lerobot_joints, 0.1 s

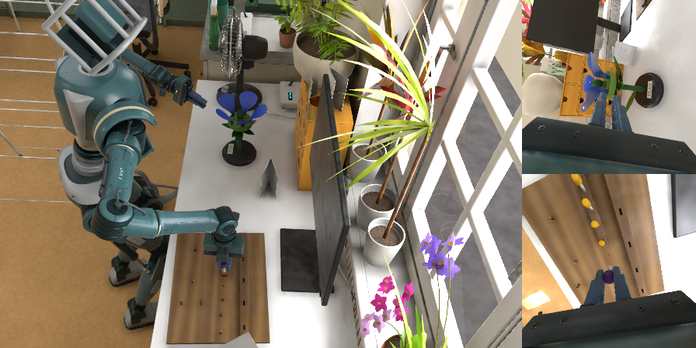R joints 80 116 -103 114 -96 68 -60, 209 -542 862, 0 0 -100, 86 -52 0, 16. L joints 27 69 -60 129 -146 3 -68, 401 109 945, 54 -80 -24, -14 20 -97, 11. Torso joints 395. Base. Camera -127 -1315 2111, 35 61 -71, 89 -44 6
{"right_j1.pos": 79.8, "right_j2.pos": 116.0, "right_j3.pos": -103.5, "right_j4.pos": 114.4, "right_j5.pos": -95.6, "right_j6.pos": 67.6, "right_j7.pos": -60.0, "right_grip.pos": 15, "left_j1.pos": 27.0, "left_j2.pos": 69.4, "left_j3.pos": -59.9, "left_j4.pos": 129.0, "left_j5.pos": -146.4, "left_j6.pos": 3.4, "left_j7.pos": -67.5, "left_grip.pos": 10, "t1.pos": 394.8, "forward.pos": 0.0, "left.pos": 0.0, "turn_left.pos": 0.0}

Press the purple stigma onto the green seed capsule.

{"right_j1.pos": 82.8, "right_j2.pos": 115.5, "right_j3.pos": -99.7, "right_j4.pos": 118.6, "right_j5.pos": -95.2, "right_j6.pos": 74.4, "right_j7.pos": -55.3, "right_grip.pos": 10, "left_j1.pos": 26.7, "left_j2.pos": 69.2, "left_j3.pos": -60.0, "left_j4.pos": 128.6, "left_j5.pos": -146.7, "left_j6.pos": 3.2, "left_j7.pos": -67.7, "left_grip.pos": 10, "t1.pos": 398.1, "forward.pos": 0.1, "left.pos": 0.0, "turn_left.pos": 0.0}
